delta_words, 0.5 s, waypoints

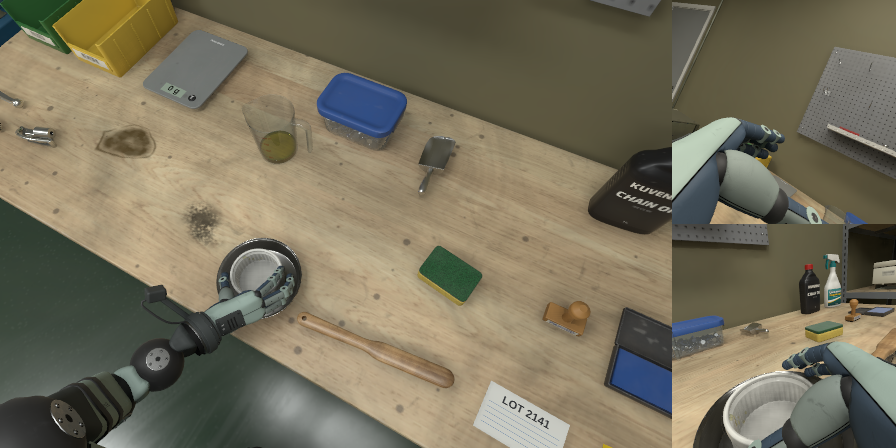R -164 669 246, 8 52 85, 99 -15 0, 81, tips 13 -15 101, 17 85 105, 4 100 99, -10 99 97. L -512 394 100, 84 10 53, 49 30 -82, 81, tips 13 10 103, 18 -89 104, 3 -89 105, -11 -90 102. Camera 732, -3 89 45, 100 4 0

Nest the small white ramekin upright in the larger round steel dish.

R left 1 up 49 near 8 tipaway 0t500487491i500518490m500511491r500513491 L right 0
